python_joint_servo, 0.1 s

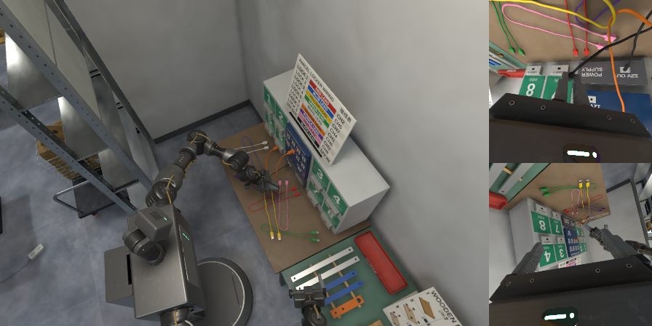R joints 78 56 -82 109 -40 16 70, 540 -171 319, 18 80 -57, -98 22 0, 110. L joints 50 59 -66 110 -42 -36 96, 575 326 163, 63 -18 -76, 29 96 2, 11. Torso joints 845. Base. Camera 378 -339 1643, 5 50 -86, 96 -26 -10
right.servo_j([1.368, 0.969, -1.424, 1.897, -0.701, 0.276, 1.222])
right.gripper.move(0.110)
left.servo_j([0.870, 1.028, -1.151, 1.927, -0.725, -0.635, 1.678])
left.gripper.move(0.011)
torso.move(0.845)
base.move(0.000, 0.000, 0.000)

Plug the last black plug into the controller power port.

left.servo_j([0.868, 1.000, -1.136, 1.942, -0.741, -0.781, 1.819])
left.gripper.move(0.000)
